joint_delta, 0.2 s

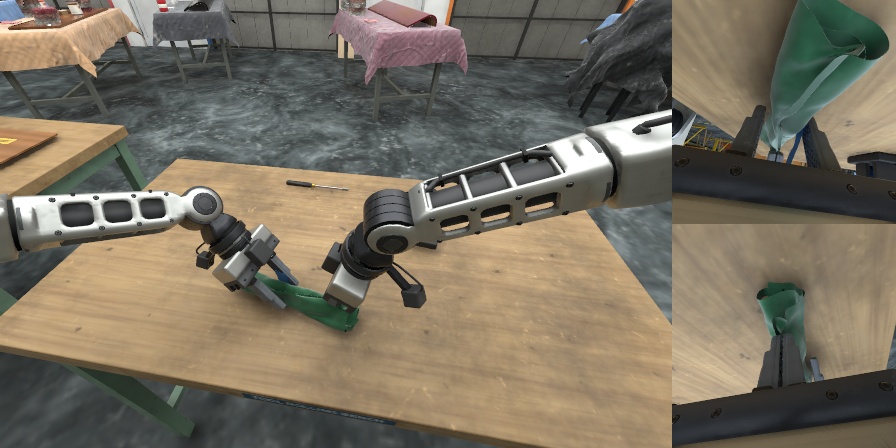R joints 97 20 -117 107 82 -45 19, 395 19 905, 11 32 -94, -95 32 0, 1. L joints 77 45 -103 90 124 -55 -83, 419 112 876, -21 -61 -77, 95 -32 0, 42. Torso joints 446. Base. Camera 123 4 1325, 73 3 -68, 5 -100 0

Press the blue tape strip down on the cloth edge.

R498501500495505501486502 L500500500499500500500500 B500500500
